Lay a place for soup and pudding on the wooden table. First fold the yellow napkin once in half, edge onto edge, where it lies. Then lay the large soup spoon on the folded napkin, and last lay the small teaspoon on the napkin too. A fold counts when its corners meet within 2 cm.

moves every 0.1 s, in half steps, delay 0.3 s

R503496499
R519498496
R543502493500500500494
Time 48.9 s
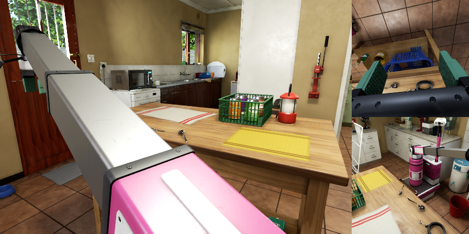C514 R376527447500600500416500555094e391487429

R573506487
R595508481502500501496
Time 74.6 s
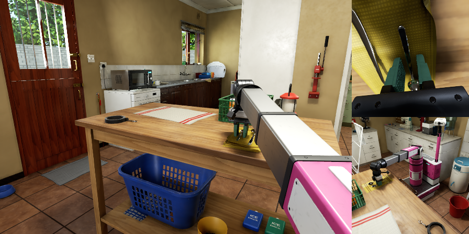C514 R569576459500600500414500551024e568533435

hold
R500498500
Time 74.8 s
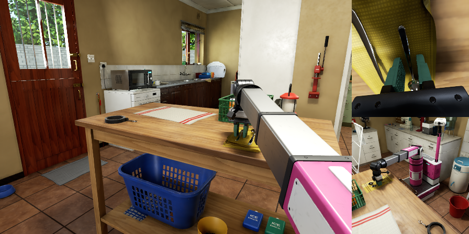C514 R569576459500600500414500550024e568533435

hold
hold
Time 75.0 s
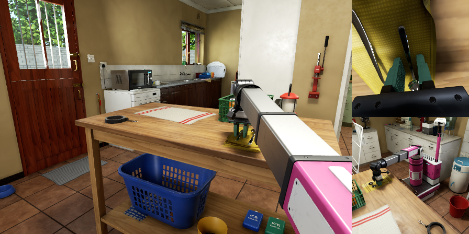C514 R569576459500600500414500550024e568533435

hold
R501474498
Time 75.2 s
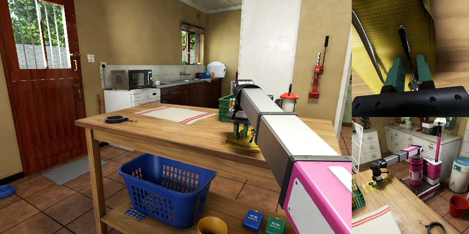C514 R569576459500600500414500550024e568533435

R501450496500500500509
R497428486
R492422471500500500535
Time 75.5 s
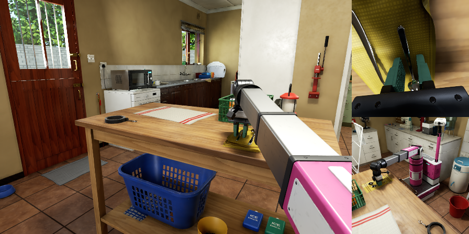C514 R569576459500600500414500550024e568533435

R486428447
R482440429500500500522
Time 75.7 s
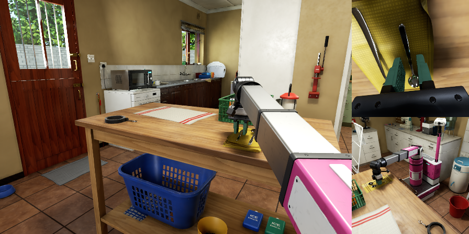C514 R569571459500600500414500550024e568529434

R479450421
R477454425500500500512
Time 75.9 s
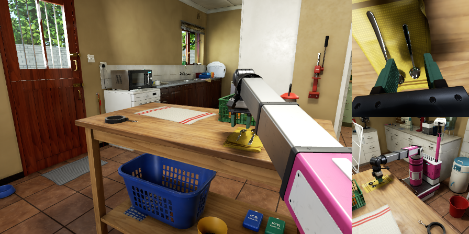C514 R568563456500600500414500550059e567522432

R481462437
R488472453
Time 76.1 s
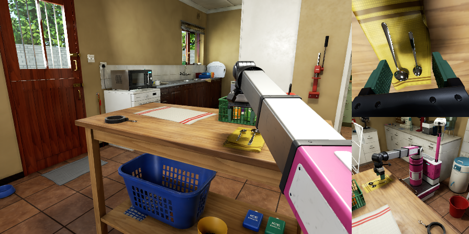C514 R566557449500600500414500550082e565516425

R495484474
hold
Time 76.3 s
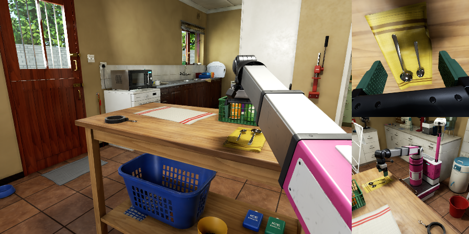C514 R563553441500600500414500550094e563512418

hold
hold
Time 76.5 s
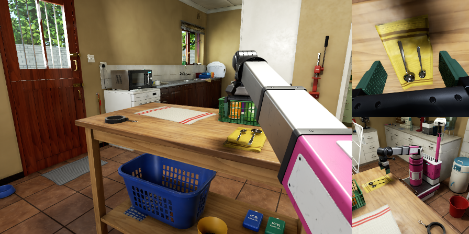C514 R562550436500600500414500550094e561510413

hold
hold
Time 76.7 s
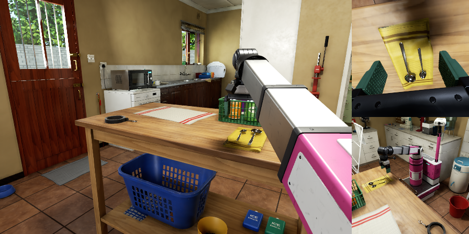C514 R561549435500600500414500550094e561509412

hold
hold
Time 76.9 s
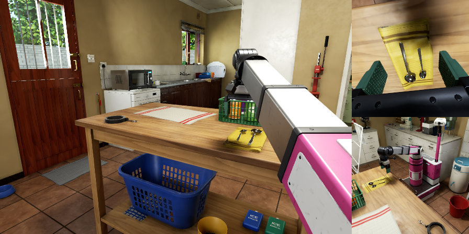C514 R561549435500600500414500550094e561509412

hold
hold
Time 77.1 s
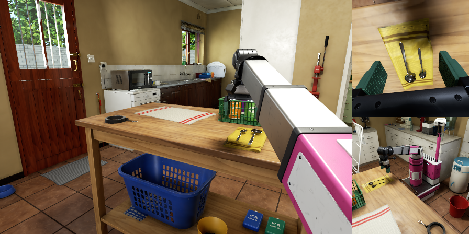C514 R561549435500600500414500550094e561509412

hold
hold
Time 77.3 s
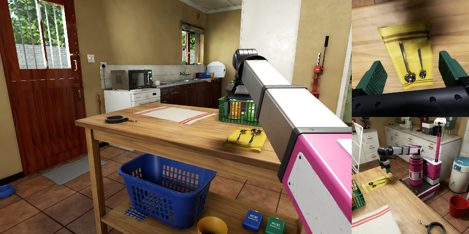C514 R561549435500600500414500550094e561509412

done
